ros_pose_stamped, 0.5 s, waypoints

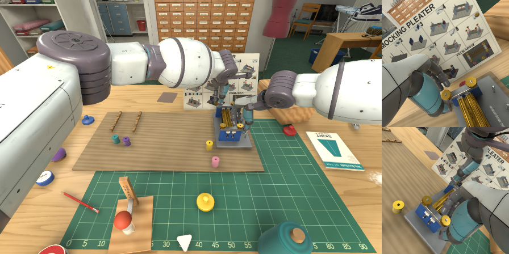R 738 -206 113, 0 0 -100, 95 32 -1, 35, tips 21 30 153, 33 85 154, 9 85 154. L 912 -137 119, -1 -1 -100, -100 -1 1, 34, tips 21 -31 153, 34 -85 155, 9 -85 155. Base. Head 0 41. Camera 194 1 583, 75 0 -66, 0 -100 0
right_pose: {position: {x: 0.7379, y: -0.2058, z: 0.1133}, orientation: {x: -0.584, y: -0.812, z: 0.003, w: 0.001}}
right_gripper: {position: 0.0347}
right_thumb: {thumb_x: 0.0213, thumb_y: 0.0300, thumb_z: 0.1532}
right_index: {index_x: 0.0333, index_y: 0.0849, index_z: 0.1543}
right_middle: {middle_x: 0.0090, middle_y: 0.0853, middle_z: 0.1543}
left_pose: {position: {x: 0.9116, y: -0.1375, z: 0.1192}, orientation: {x: 0.710, y: -0.704, z: 0.000, w: 0.005}}
left_gripper: {position: 0.0335}
left_thumb: {thumb_x: 0.0212, thumb_y: -0.0310, thumb_z: 0.1534}
left_index: {index_x: 0.0336, index_y: -0.0850, index_z: 0.1547}
left_middle: {middle_x: 0.0094, middle_y: -0.0848, middle_z: 0.1546}
base: {forward: 0.0000, left: 0.0000, turn_left: 0.000}
head: {pan: 0.000, tilt: 0.722}

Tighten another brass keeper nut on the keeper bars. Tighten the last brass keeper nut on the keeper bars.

right_pose: {position: {x: 0.7381, y: -0.2060, z: 0.1133}, orientation: {x: -0.584, y: -0.812, z: 0.002, w: 0.000}}
right_gripper: {position: 0.0335}
right_thumb: {thumb_x: 0.0213, thumb_y: 0.0301, thumb_z: 0.1532}
right_index: {index_x: 0.0331, index_y: 0.0856, index_z: 0.1548}
right_middle: {middle_x: 0.0090, middle_y: 0.0845, middle_z: 0.1543}
left_pose: {position: {x: 0.9116, y: -0.1395, z: 0.1152}, orientation: {x: 0.906, y: -0.424, z: -0.001, w: -0.004}}
left_gripper: {position: 0.0336}
left_thumb: {thumb_x: 0.0210, thumb_y: -0.0308, thumb_z: 0.1536}
left_index: {index_x: 0.0334, index_y: -0.0851, index_z: 0.1541}
left_middle: {middle_x: 0.0095, middle_y: -0.0852, middle_z: 0.1548}
base: {forward: 0.0001, left: 0.0001, turn_left: 0.000}
head: {pan: 0.000, tilt: 0.724}
